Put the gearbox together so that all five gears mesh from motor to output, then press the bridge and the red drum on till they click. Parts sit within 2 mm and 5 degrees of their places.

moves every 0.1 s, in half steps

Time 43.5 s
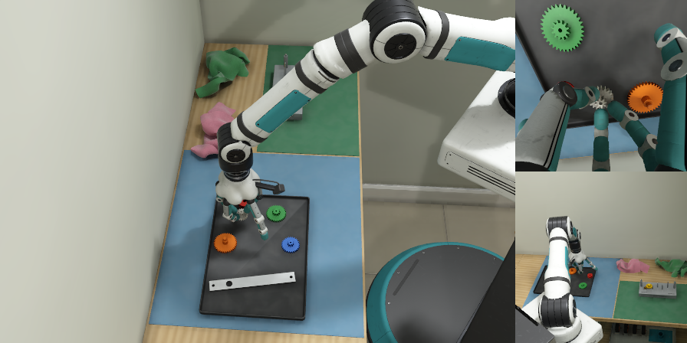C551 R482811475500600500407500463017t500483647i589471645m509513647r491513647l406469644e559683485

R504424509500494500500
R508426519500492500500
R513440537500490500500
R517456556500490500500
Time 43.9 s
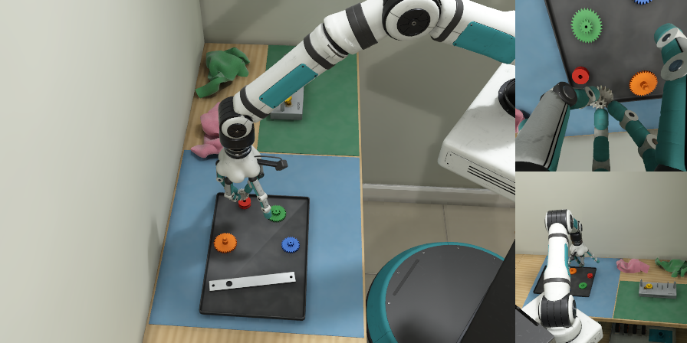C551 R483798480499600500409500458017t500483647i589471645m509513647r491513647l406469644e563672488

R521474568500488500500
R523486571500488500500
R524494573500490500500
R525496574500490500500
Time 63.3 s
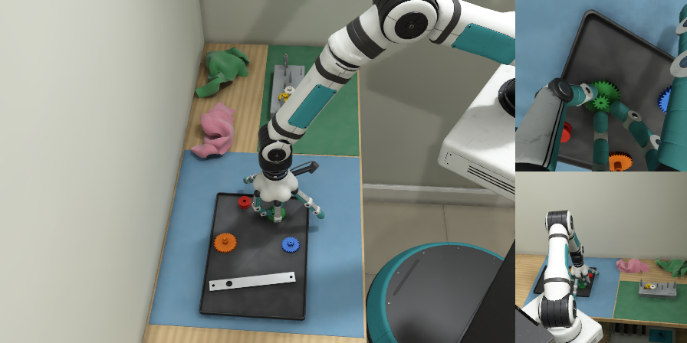C551 R503820481500600500449500414025t500479647i609464632m512516647r488516646l391465633e563674488

Ri505498495l496498496
Rl496499496
hold
Ri504499496l496499496
Ri504499496
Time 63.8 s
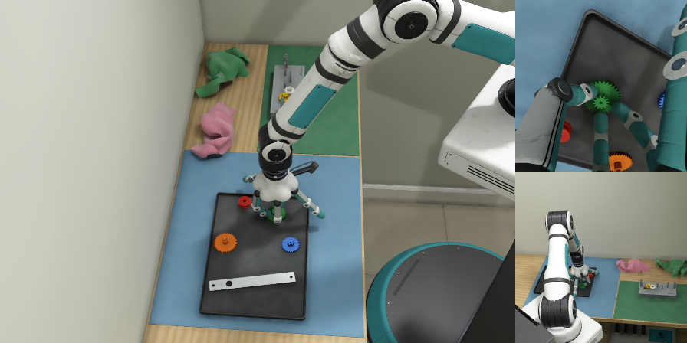C551 R503819481500600500449500414026t500479647i609464633m513517647r488517647l390465632e563674488

hold
Ri504499496
hold
Ri504499496
R503500501
R503502501
R503502501
R503500501
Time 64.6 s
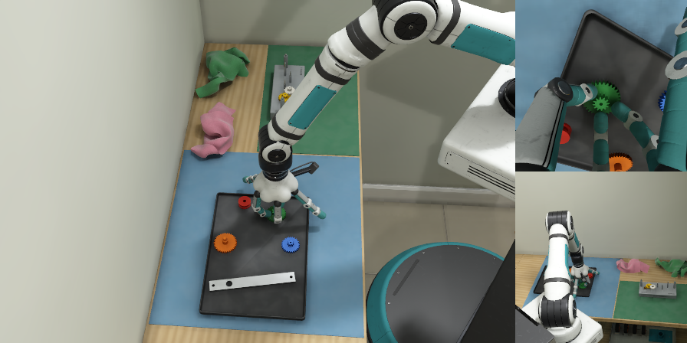C551 R503820481500600500449500414026t500479647i611464631m513517647r488517647l389464631e562674488

R503500501
hold
R501500502
hold
hold
R503500501
Rm499500500
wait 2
Rt500503500i502499498m498498500r502498500l498499498
Rt500505500m497496500r503496500
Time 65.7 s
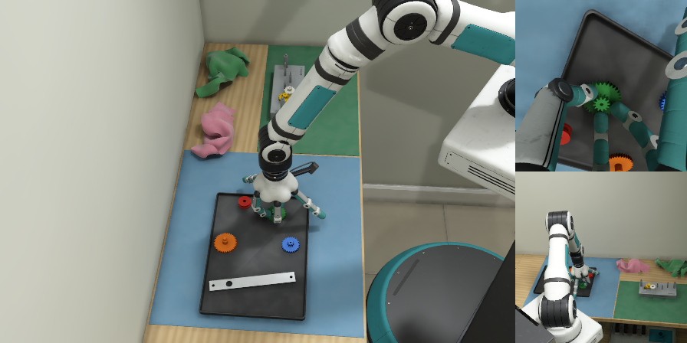C551 R503820481500600500449500414023t500481647i610464631m511516647r488516647l389464631e562674488

Rt500501500
Rt500498500m497496500r503496500
Rm500500499r503496500
Rt500502499m499499499r501499499
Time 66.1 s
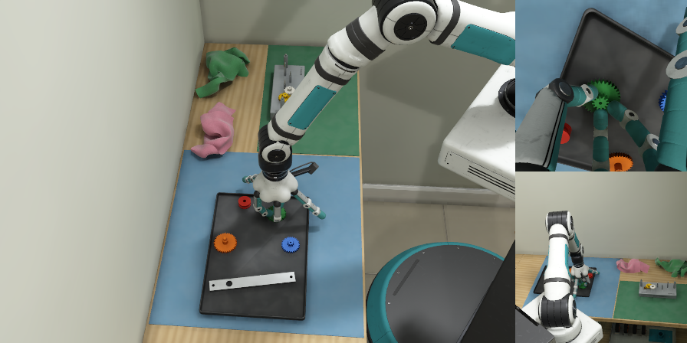C551 R503820481500600500449500414018t500480647i611464631m510513647r491512647l389464631e562674488

Rt500507498i501500499m498497498r502498498l499500499
Rt500510496i497501502m496494497r503496496l503501502
Ri494502505m495494496r504494496l506502505
Ri493502505m495493496l507502506
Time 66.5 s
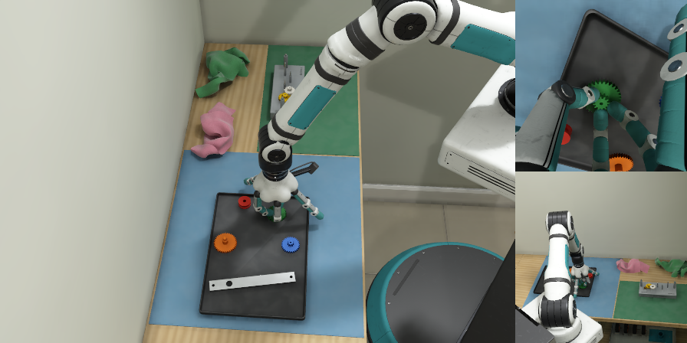C551 R503820482500600500449500414016t500483646i606466635m509513646r491512646l394466635e562674488

Ri496501503l505501504
Ri498501502r505496497l503501502
hold
hold
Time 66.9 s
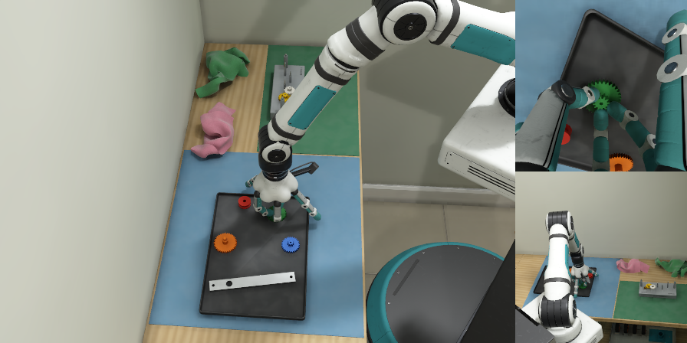C551 R503820482500600500449500414015t500483646i600468640m509513646r492512646l400468640e562674488

Ri499500500l503501502
R503498501
R503496501
R503494501i496501502m495493496l502501501
R503494501i494502503
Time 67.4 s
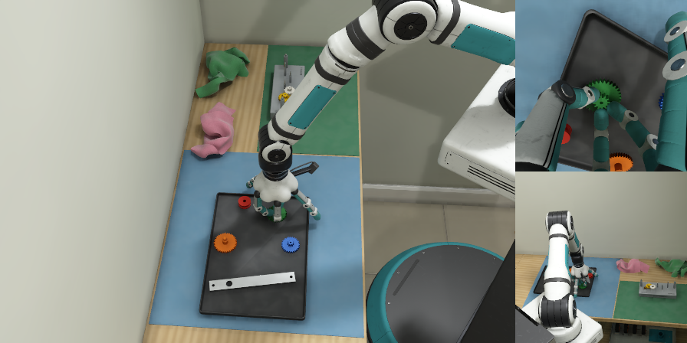C551 R503820481500600500449500414014t500483646i598468641m509513646r492511645l403468642e562674488

R502494499t500505498i494502503m496496497r502499499
R503494501m499498499r500499500l501500500
R503494501i499500500
R503494501t500502499i499500500m499498499r501499500l502500501
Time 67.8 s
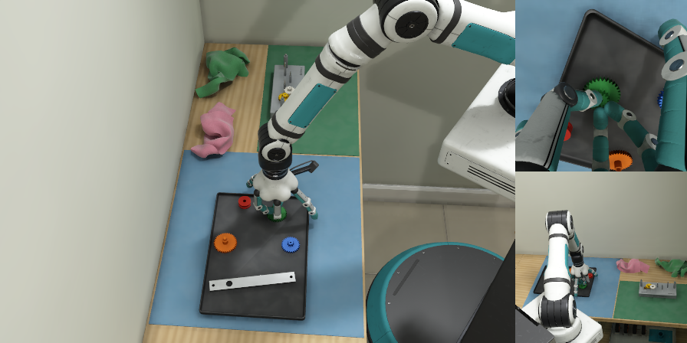C551 R503819481500600500449500414008t500488644i592470643m507510645r493509644l405469642e563673488

Rt500501500m499499500r501500500l503501501
Rt500501500i501500500m499499500r501500500
Rt500498503i521494486m500501502r500502502l482494486
Rt500500503m499499502r501500502
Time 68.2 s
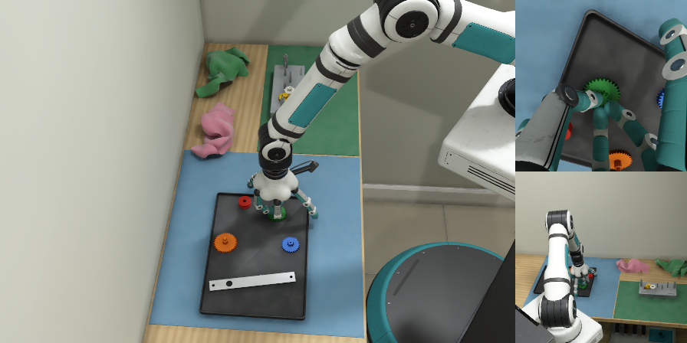C551 R503819481500600500449500414006t500489644i593469643m507509645r493508644l407470643e563673488

Rt500501502i516495488m498498501
Rt500503501m497497500r503497500
R503498501t500504500m496496499r503496500l497499498
Rt500504500m496495501r504496500
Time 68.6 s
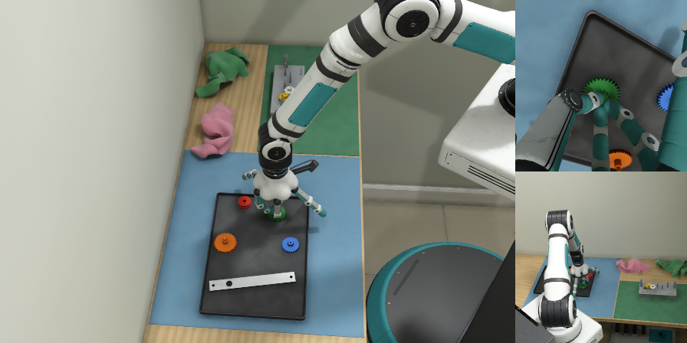C551 R503818481500600500449500414004t500491647i612464630m507509648r493508647l388463629e563673488

Rt500499500m499499499r505495502
Rt500501499m497498497r504497499l501501501
Rt500507497i496501504m494494495r506495495l505502505
R503498501t500509496i494502505m493494495r506495493l506502505
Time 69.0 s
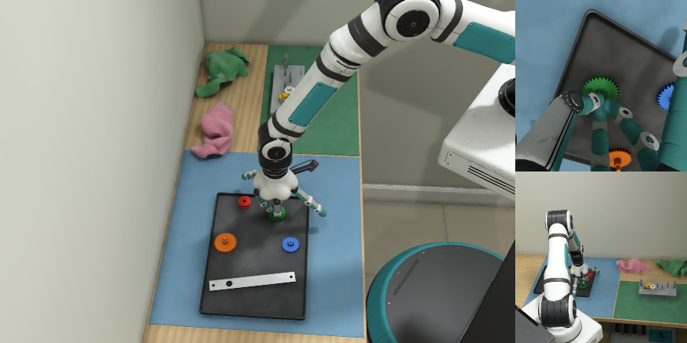C551 R503818481500600500449500414000t500492646i613464629m507506647r495504649l387463629e563673488

Rt500510495i494502505m492493495r507494493l506502505
Ri494502505l506502505
Ri494502505l506502505
Ri494502505r507493494l506502505
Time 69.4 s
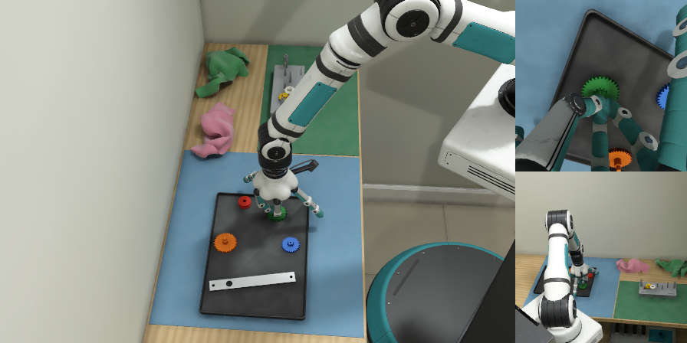C551 R503818481500600500449500414000t500495646i605466636m506505647r494505648l395466636e563673488

Rt500504496i496501502m495496496r505496495l504501502
R503500501t500493500i503499497m501504499r499505498l497499497
Rt500484501i507498494m507512500r492513501l492497493
Rt500481502i512496490m510517501r491515501l489496491
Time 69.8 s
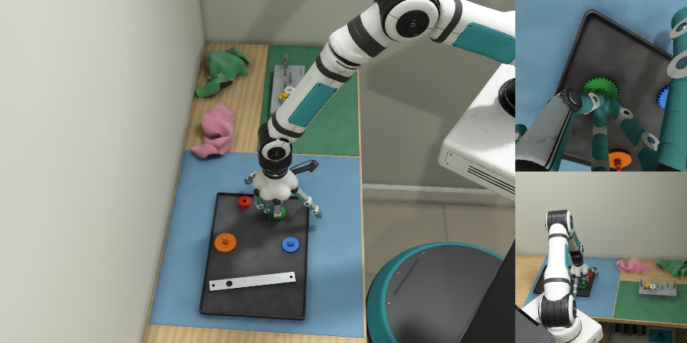C551 R503818481500600500449500414007t500489645i604466636m507508646r492509646l396466636e563673488

Rt500482501m510515501r491514501
Rt500490500m506509500r495508499l495498496
Ri502499498
hold
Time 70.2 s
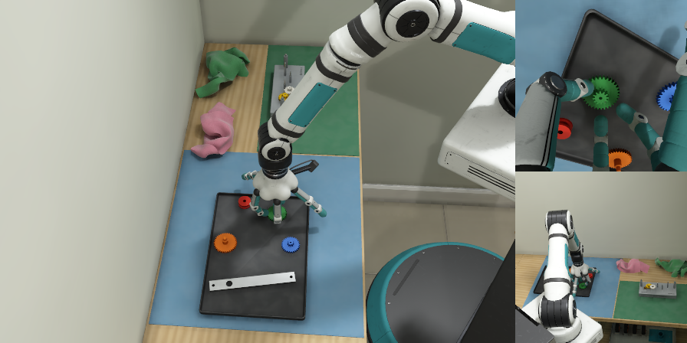C551 R503818481500600500449500414038t500472646i612464629m516522647r484521647l387463629e563673488

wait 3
R504498502
hold
R504498502
R506500501
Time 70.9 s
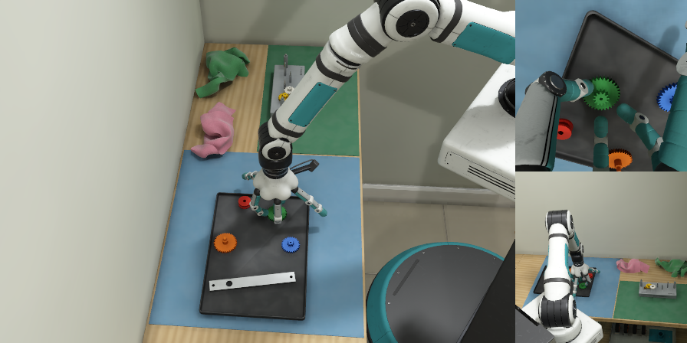C551 R503818482500600500449500414040t500472646i613463629m517523646r484522646l387463629e563673488

hold
R504502499
R503502501
R503502501
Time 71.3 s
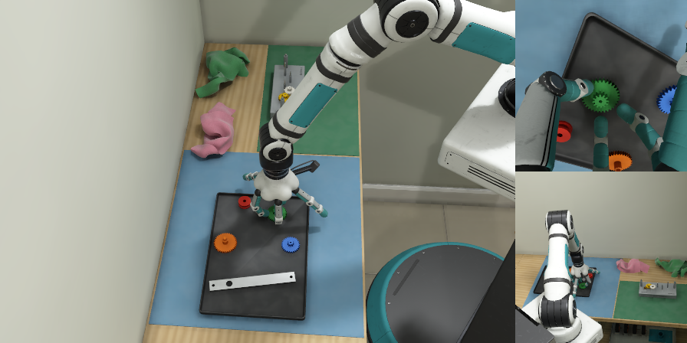C551 R504819482500600500449500414040t500472646i613463629m517523646r484522646l387463629e563673488

hold
hold
hold
R503500501
R502500499
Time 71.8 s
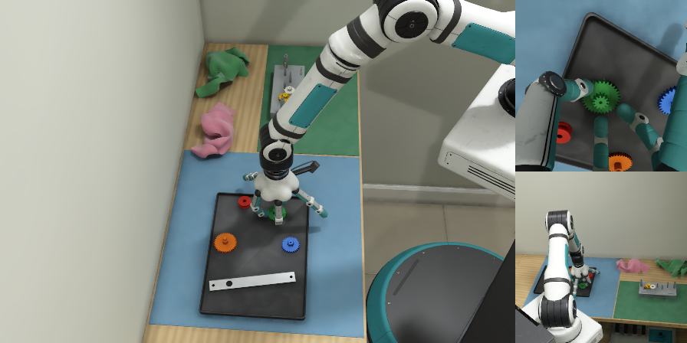C551 R504819482500600500449500414040t500472646i613463629m517523646r484522646l387463629e563673488

R502502499
hold
R503500501
hold
R503500501
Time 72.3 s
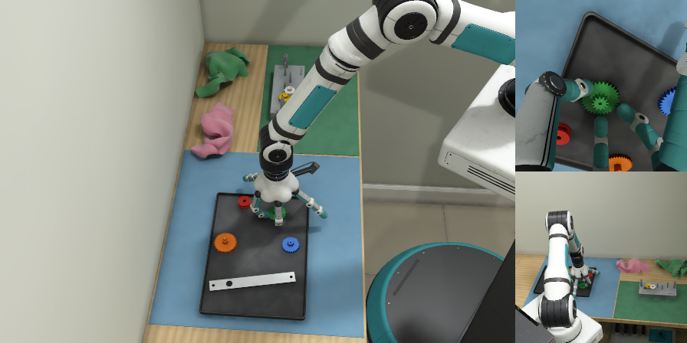C551 R504820481500600500449500414040t500472646i613463629m517523646r484522646l387463629e562674488

R501500502
R501500502
hold
R502500499
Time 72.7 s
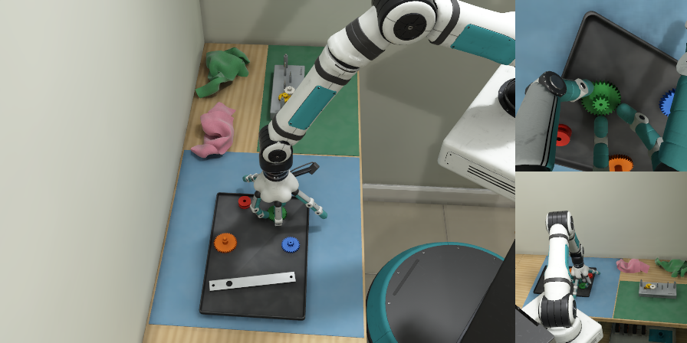C551 R504821482500600500449500414040t500472646i613463629m517523646r484522646l387463629e562674488

hold
R503500501
hold
hold
R503500501
hold
R503498501t500500501
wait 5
Rt500501500
Rt500505500m498497500r502497500
R503498501t500505500m497496500r503497500
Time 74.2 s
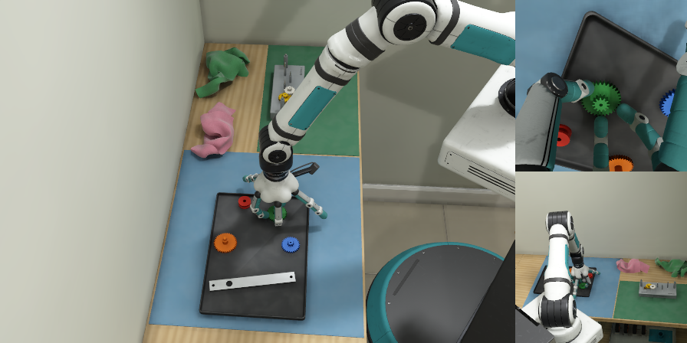C551 R504821482500600500449500414039t500473647i613463629m517523646r484522646l387463629e562674488

Rt500505500r503497500
Rt500501500m500499500r501500500
Rt500505497i499501502m498497498r502497498l501501501
Rt500509495i496502504m496494496r504494496l504502504
Rt500511495i494502505m494492496r505493496l507502506
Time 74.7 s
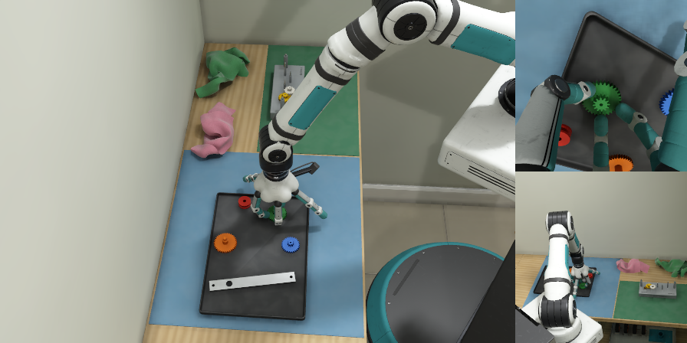C551 R504821482500600500449500414035t500476647i612464630m516521647r485521647l388464630e562674488

Ri494502505l506502505
Ri494502505l506502505
Ri494502505l506502505
Ri494502504l506502505
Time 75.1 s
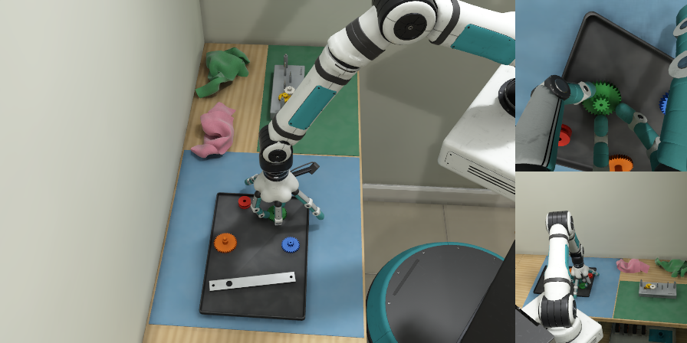C551 R504821482500600500449500414035t500476647i605466636m516522647r485521647l395466636e562674488

Ri494502504l506502504
Ri493502504l503501502
Ri493502504
Ri493502504l503501502
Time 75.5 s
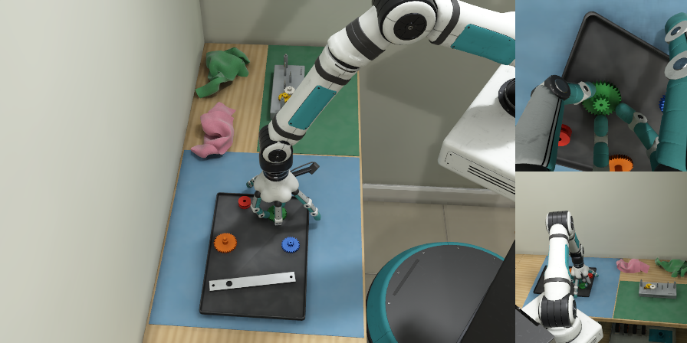C551 R504821482500600500449500414035t500476647i597469641m516522647r484521647l401468640e562674488

Ri493502504
hold
hold
R502498499
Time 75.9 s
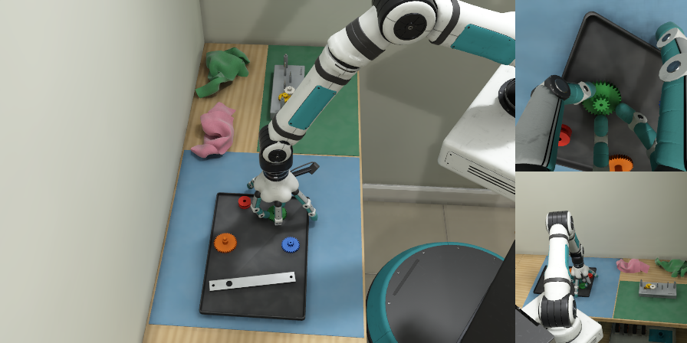C551 R504821482500600500449500414035t500476647i591471645m516522647r484521647l404469642e562674488

R503496498
hold
R503494501
R503492501
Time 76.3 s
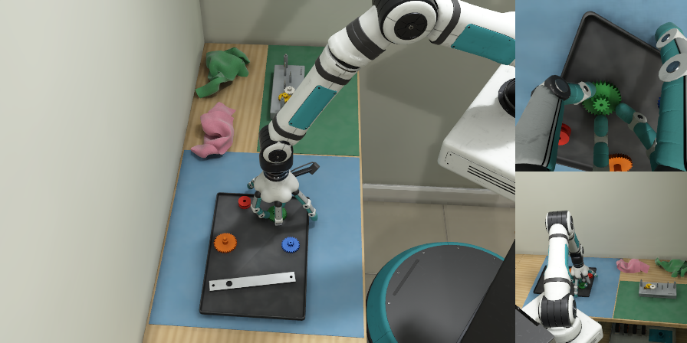C551 R504820481500600500449500414035t500476647i590471645m516522647r484521647l404469642e562674488

R503490501
R503490501
R503490501
hold
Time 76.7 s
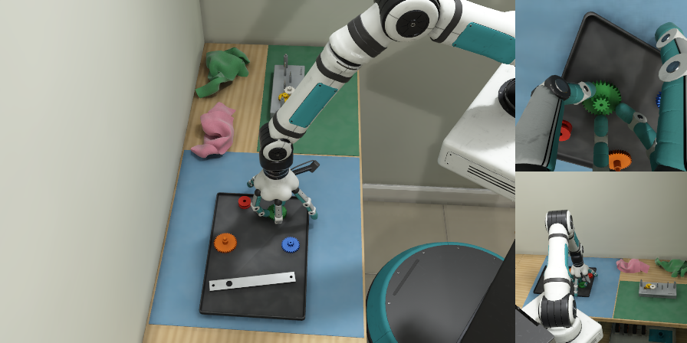C551 R504818481500600500449500414035t500476647i590471645m516522647r484521647l404469642e563673488

R503496501
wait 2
R503490501
R503482501
R501468502
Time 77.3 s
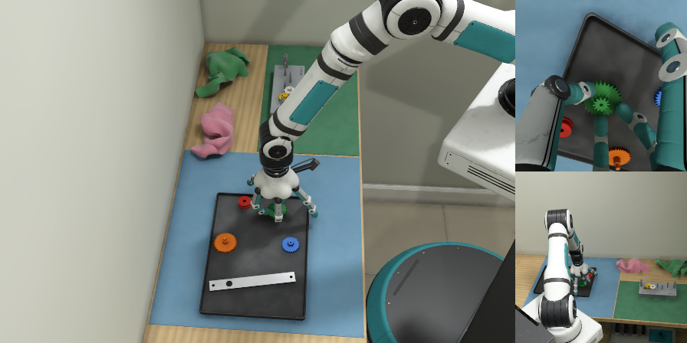C551 R504817481500600500449500414035t500476647i590471645m516522647r484521647l404469642e564671488

R501454502
R501436502500502500500
R503426505500506500500
R503424515500514500500
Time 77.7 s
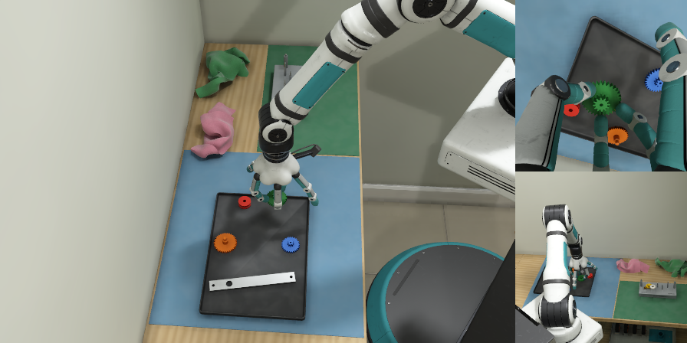C551 R504803482500600500446500416035t500476647i590471645m516522647r484521647l404469642e569663489

R503428529500520500500
R503444548500522500500
R504464564500524500500
R505482573500524500500
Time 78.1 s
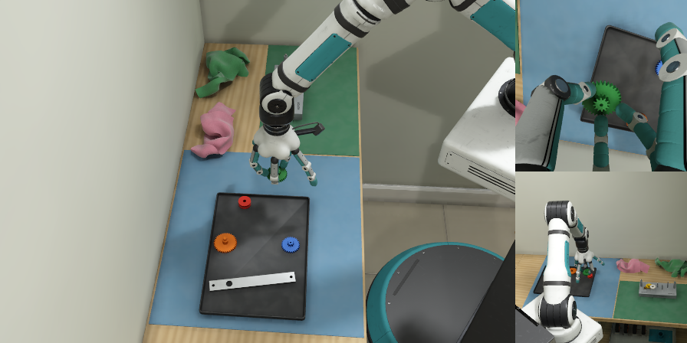C551 R504793492500600500434500425035t500476647i590471645m516522647r484521647l404469642e574655494

R507490577500524500500
R508496578500522500500
R510498580502522499500
R510496577502524499500
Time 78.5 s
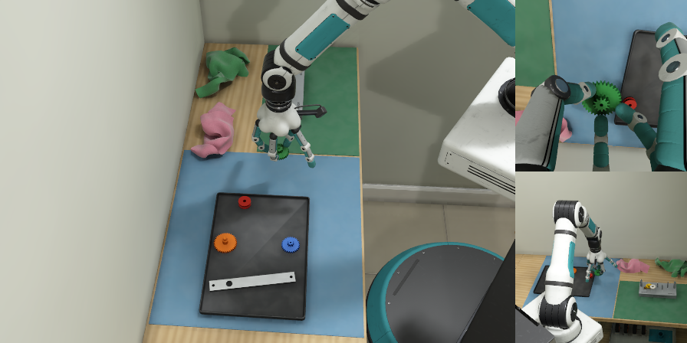C551 R506792511500600500421500439035t500476647i590471645m516522647r484521647l404469642e575655502

R509496575500524500500
R507496577500524500500
R506496578500522500500
R504496579500522500500
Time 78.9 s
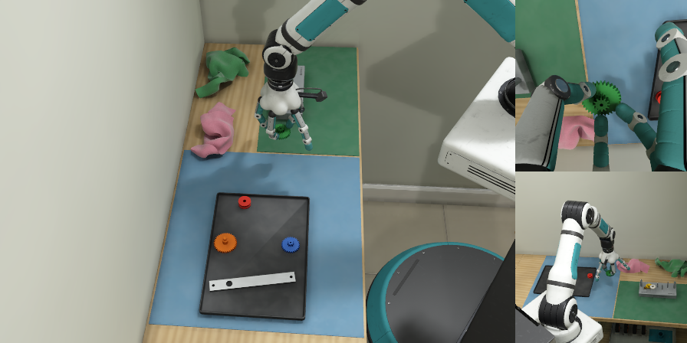C551 R507791525500600499412500452035t500476647i590471645m516522647r484521647l404469642e576655510

R504498579501524502500
R506500578503524501500
R507500577502524499500
R506498578500524500500
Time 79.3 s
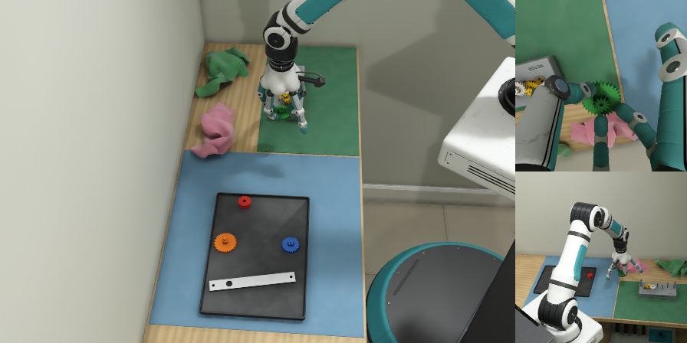C551 R507792544500600500404500471035t500476647i590471645m516522647r484521647l404469642e576658518

R506498578500522500500
R506496578501522502500
R505496580501524502500
R505494580500524500500
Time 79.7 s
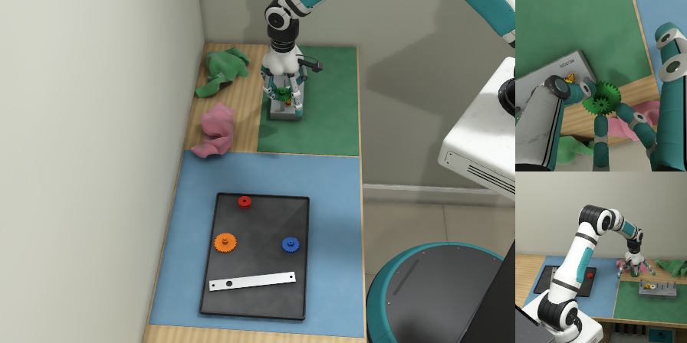C551 R508791561500600500401500488035t500476647i590471645m516522647r484521647l404469642e577661526

R507494579500522500500
R507494579503522501500
R505494580503522501500
R507498579500516500500
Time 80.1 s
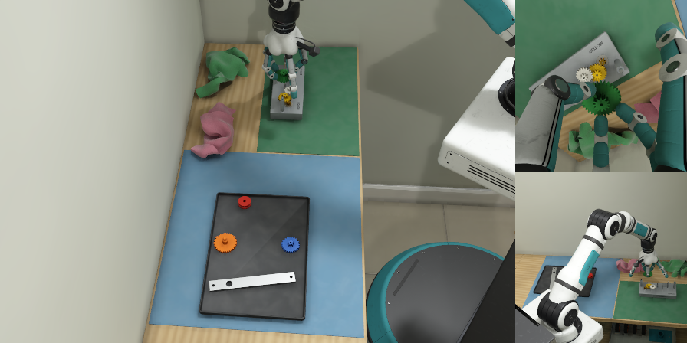C551 R509791579500600500400500504035t500476647i590471645m516522647r484521647l404469642e578665534

R507502577500510500500
R506510560
R506518539
R502520518
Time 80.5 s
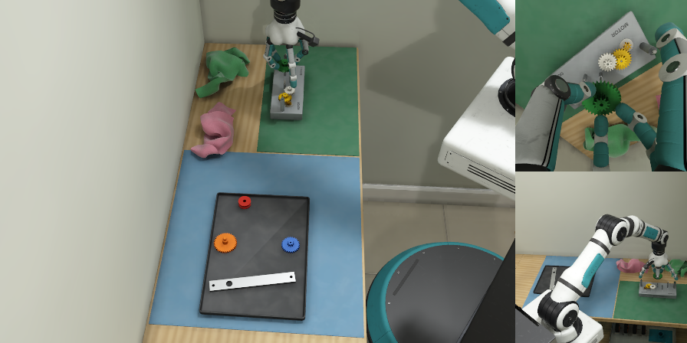C551 R510794590500600500400500507035t500476647i590471645m516522647r484521647l404469642e578671541

R501516504
R500506500
hold
hold
R504502499
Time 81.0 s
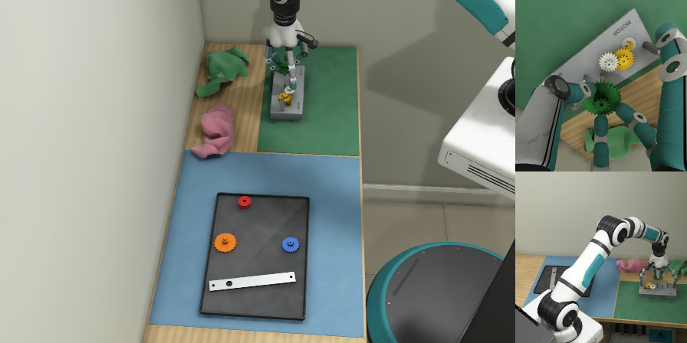C551 R510795590500600500400500507035t500476647i590471645m516522647r484521647l404469642e577673542

R504506499
R503512498
R503516498500498500500
R503524498
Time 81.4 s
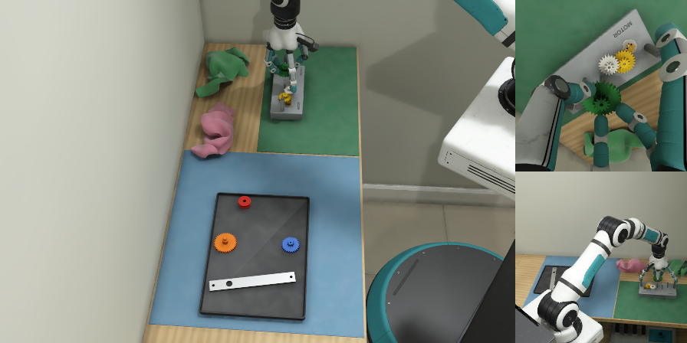C551 R510798590500600500400500507035t500476647i590471645m516522647r484521647l404469642e577675542

R504528499498498501500
R504526499498498501500
R504520499501498502500
R503512498501498502500
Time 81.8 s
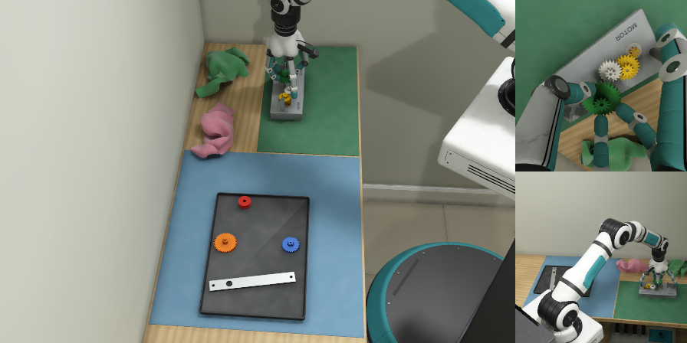C551 R510804590500600500400500505035t500476647i590471645m516522647r484521647l404469642e576678543

R503506498
R503502501
hold
hold
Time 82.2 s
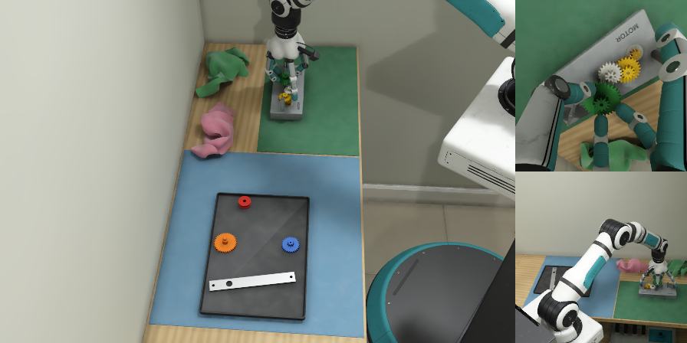C551 R510805590499600500400499505035t500476647i590471645m516522647r484521647l404469642e575678543

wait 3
R501498502
hold
R501498502
R501498502
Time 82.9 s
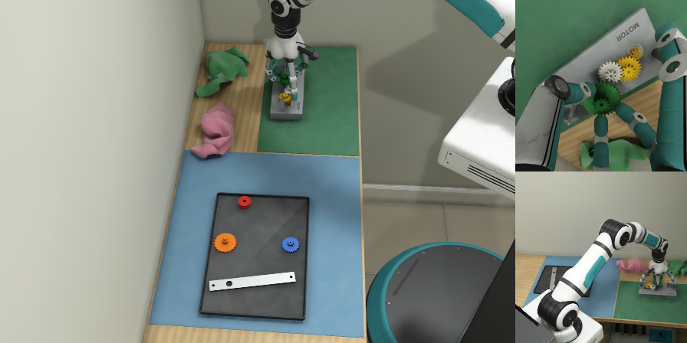C551 R510805590499600500400500505035t500476647i590471645m516522647r484521647l404469642e575679543

R501500502
hold
R503500501
R502500499
hold
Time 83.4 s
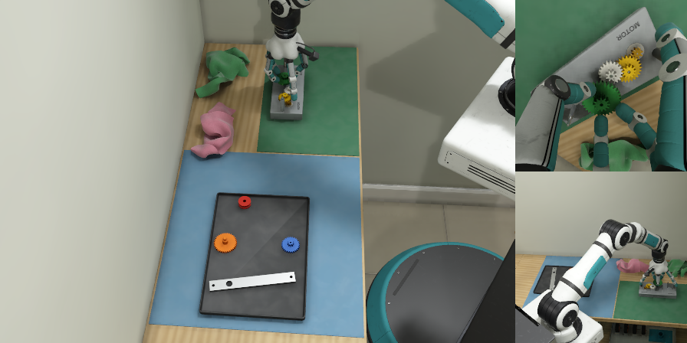C551 R510806590499600500400499505035t500476647i590471645m516522647r484521647l404469642e575679543

R503502501
hold
R503500501
hold
R502500499
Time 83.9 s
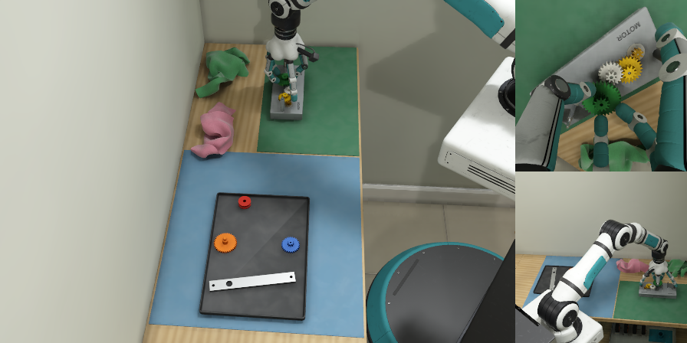C551 R510807590499600500400499505035t500476647i590471645m516522647r484521647l404469642e575680544

R502500499
R503502501
hold
R502500499
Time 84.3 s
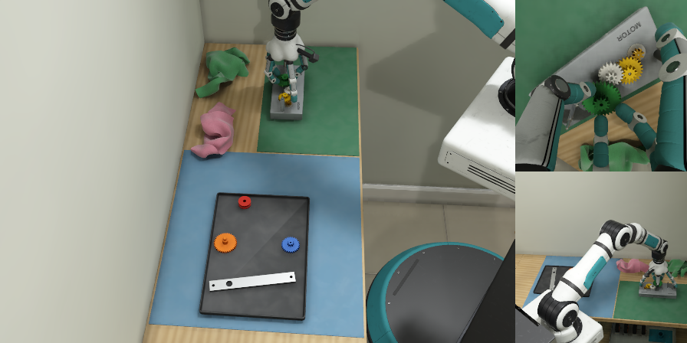C551 R510807590499600500400500505035t500476647i590471645m515522647r484521647l404469642e575680544

R502500499
R503500501
R503500501
R503500501
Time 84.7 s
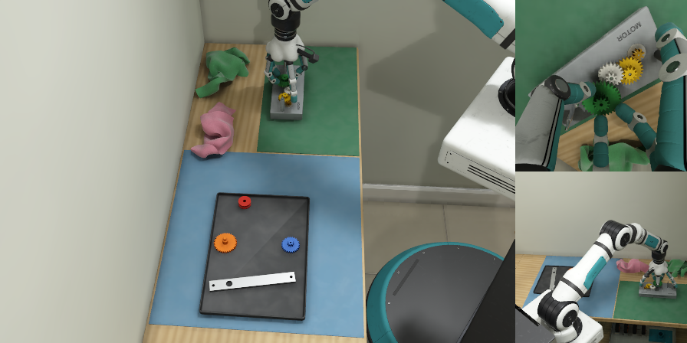C551 R510808590499600500400500505035t500476647i590471645m515522647r484521647l404469642e575680544

hold
R503500501
hold
R502500499
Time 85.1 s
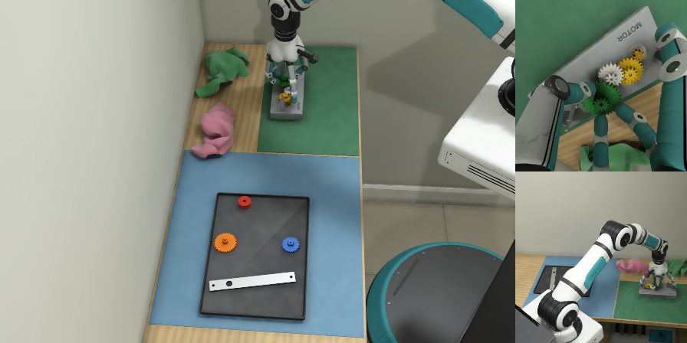C551 R510808590499600500400499505035t500476647i590471645m515522647r484521647l404469642e575681544

R502500499
hold
R503500501
R503502501
R503502501
